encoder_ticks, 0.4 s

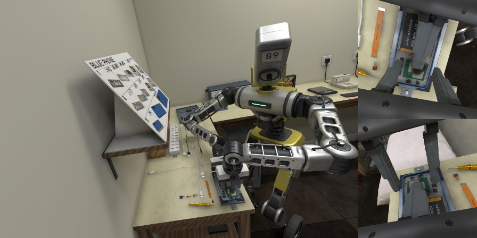R joints 62 31 -82 112 -152 39 42, 468 71 38, 52 71 -47, 81 -59 0, 0. L joints 83 28 -81 82 97 -91 -73, 478 87 48, -14 -20 -97, -81 59 0, 53. Torso joints 322. Base. Camera 899 425 612, -51 -75 -41, -77 62 -17
2749,2396,1116,3318,320,2489,2531,0,2994,2371,1129,2983,3152,1018,1222,53,322,0,0,2048

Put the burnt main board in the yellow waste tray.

2749,2394,1115,3316,319,2487,2531,0,3025,2347,1083,3036,3059,1007,1298,49,322,0,0,2048
